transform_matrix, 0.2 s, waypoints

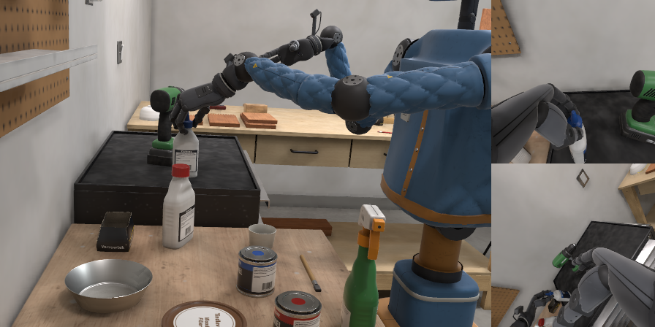R 420 -367 410, 56 81 -18, 70 -58 -43, 96, tips 17 -13 122, 29 106 124, 6 107 125, -18 107 121. L 681 -111 239, 17 -50 -85, -95 -31 0, 21, tips 17 -27 123, 25 -64 125, 6 -64 125, -14 -57 121. Camera 688 1230 479, -12 -96 -25, -99 11 7
right matrix: 0.451 0.697 0.557 0.420 -0.110 -0.576 0.810 -0.367 0.885 -0.427 -0.183 0.410; gripper: 0.096; thumb: 0.017 -0.013 0.122; index: 0.029 0.106 0.124; middle: 0.006 0.107 0.125; ring: -0.018 0.107 0.121
left matrix: 0.263 -0.950 0.167 0.681 -0.807 -0.311 -0.502 -0.111 0.529 -0.003 -0.849 0.239; gripper: 0.021; thumb: 0.017 -0.027 0.123; index: 0.025 -0.064 0.125; middle: 0.006 -0.064 0.125; ring: -0.014 -0.057 0.121

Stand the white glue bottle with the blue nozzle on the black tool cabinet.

right matrix: 0.450 0.697 0.557 0.420 -0.109 -0.576 0.810 -0.367 0.886 -0.426 -0.183 0.410
left matrix: 0.263 -0.950 0.167 0.680 -0.807 -0.311 -0.502 -0.111 0.529 -0.003 -0.848 0.235; gripper: 0.006; thumb: 0.022 -0.058 0.111; index: 0.023 -0.043 0.118; middle: 0.006 -0.054 0.121; ring: -0.013 -0.058 0.121
